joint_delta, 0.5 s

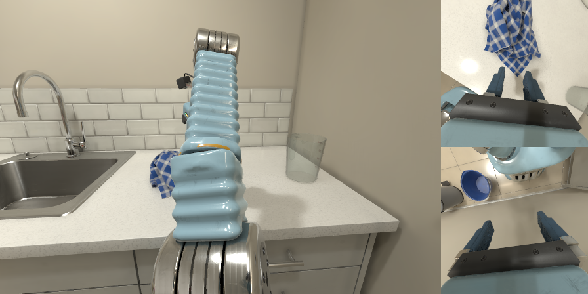R joints -18 -2 22 84 -15 110 37, 313 -139 941, 0 0 -100, 0 100 0, 94. L joints 56 -25 -15 53 -27 103 -149, -24 555 1066, -12 46 -88, 88 47 13, 40. Torso joints 254. Camera -21 94 1204, 9 95 -29, 100 -9 0

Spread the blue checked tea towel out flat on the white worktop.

R500500500499500501500500 L482505497515479505725500
